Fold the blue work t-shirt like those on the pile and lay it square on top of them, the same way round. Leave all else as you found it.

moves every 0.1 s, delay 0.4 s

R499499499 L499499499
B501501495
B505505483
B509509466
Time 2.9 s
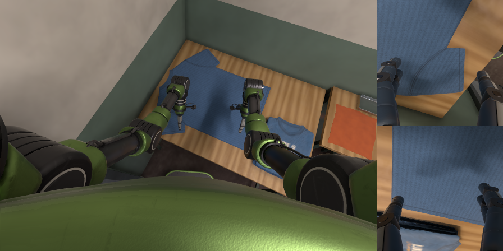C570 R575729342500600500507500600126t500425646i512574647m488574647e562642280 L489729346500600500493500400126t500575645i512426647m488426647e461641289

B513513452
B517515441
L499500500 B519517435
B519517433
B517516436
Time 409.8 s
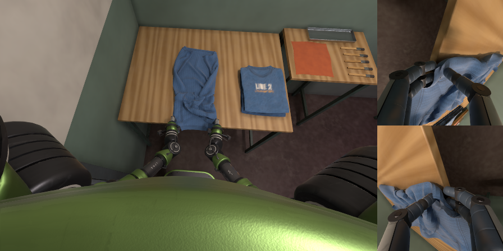C570 R536736334501579562470559425011t500485645i512513646m488514646e564650227 L481737339509578561482441578009t500513646i512487647m488488647e437650238

Rt500504500i500495500m500495500 Lt500494500i500506500m500506500
Rt500505500i500494500m500495500 Lt500498499i500507499m500508499
Rt500506499i500493499m500494499 Li500508499
Rt500502499i500493499m500493499 Lt500494498i500504498m500505498
Rt500504498i500495498m500497499 Lt500484493i500510495m500511494
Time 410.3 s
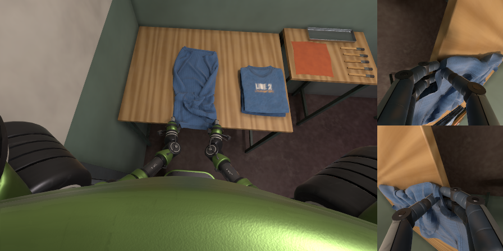C570 R536736334501579562470559425002t500489646i512508647m488508647e564650227 L481737339509578561482441578000t500509647i512491648m488493648e437650238

Rt500513495i500489495m500491496 Lt500474487i500517491m500518490
Rt500523489i500482491m500485492 Lt500469481i500522487m500524486
Rt500530482i500476486m500478487 Li500522488m500523487
Rm500478488 Lt500471482
hold
Rt500529483i500476487
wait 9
R499499497 L499500497
R499499494 L499499494
R499499492 L499499492
R499499490 L499499491
R499499489 L499498489
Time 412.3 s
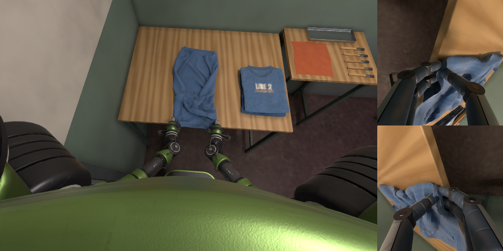C570 R536736334501579562470559425000t500490646i512506648m488506647e564650226 L481737339509578561482441578000t500508646i512494647m488495648e436650238

R500499488 L498498488
R500499488 L498498488
R500499487 L498498487
R500499487 L499499487
R499499487 L498499487
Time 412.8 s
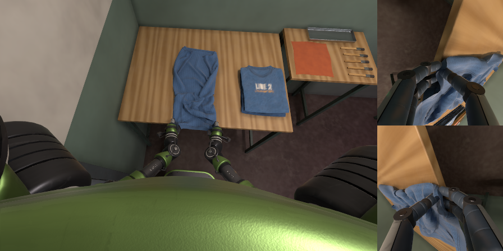C570 R536736330501579561470559425000t500490646i512506648m488506647e566649224 L480736335509578561482441578000t500508646i512494647m488495648e434650235

R499498487 L499499487
R500498486 L499499487
R500499487 L499499487
R500499488 L499499488
R500499489 L499499489
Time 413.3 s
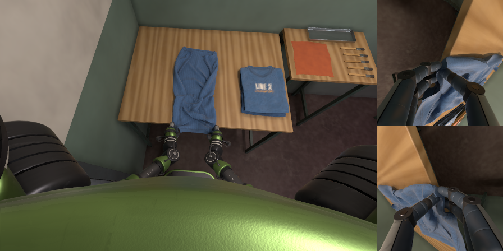C570 R536736325501579562470559425000t500491646i512505648m488505647e570649222 L479736329509578561482441578000t500508646i512494647m488495648e430649233

R500499489 L500499490
R499499491 L499499491
R499499493 L500499492
L499499494
R500500497 L500499497
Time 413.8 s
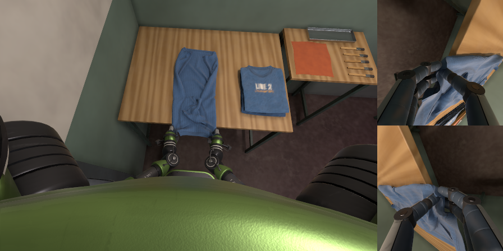C570 R536735319501579562470559425000t500491646i512505648m488505647e574647220 L479736324509578561482441578000t500508646i512494647m488495648e426648233

hold
hold
hold
hold
hold
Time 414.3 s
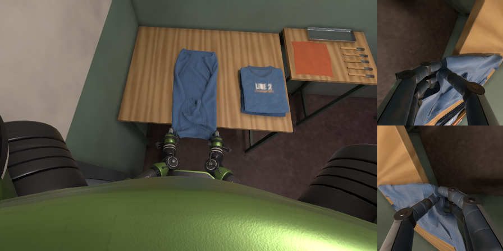C570 R535735317501579562470559425000t500492646i512505648m488505647e575647220 L479735322509578561482441578000t500508646i512494647m488495648e424648233

hold
R500503501 L500504500
R500507502 L500507501
R500510502 L501510502
R500510501 L500510502
R500507500
L500502500
hold
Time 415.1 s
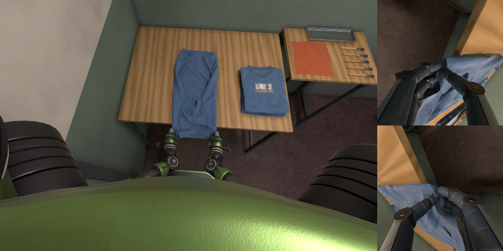C570 R535737317501579562470559425000t500492646i512505648m488505647e574648221 L479737322509578561482441578000t500508646i512494647m488495648e426648234

hold
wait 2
Rt500521487i500483490m500485491 Lt500477486i500516491m500517490
Rt500501496i500503497m500504498 Lt500499496i500497498m500497497
Rt500479500i500522499m500520500 Lt500522499i500477500m500482499
Rt500474501i500528500m500525501 Lt500524500m500476500
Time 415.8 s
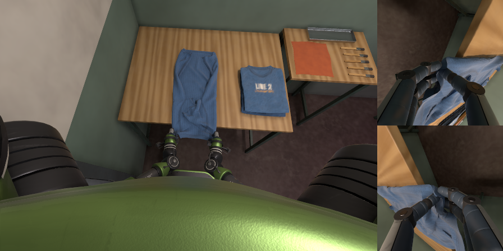C570 R535739317501579562470559425000t500492645i512505648m488505647e573648222 L479739322509578561482441578000t500508646i512494647m488495648e427648234

Rt500472502i500529500m500526501 Lt500528501i500475501m500474501
Rt500486500i500516500 Lt500515500m500482500
Lt500507500m500491500
Ri500501500m500503500 Lt500501500
Li500499500m500499500
hold
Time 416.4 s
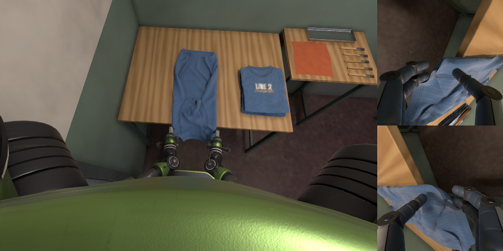C570 R535739317501579562470559425053t500464646i512534646m488533647e573648222 L479739322509578561482441578051t500536645i512467647m488468647e427648234

hold
hold
R500500498 L499501498
R501501496 L498501495
R502501492 L496502492
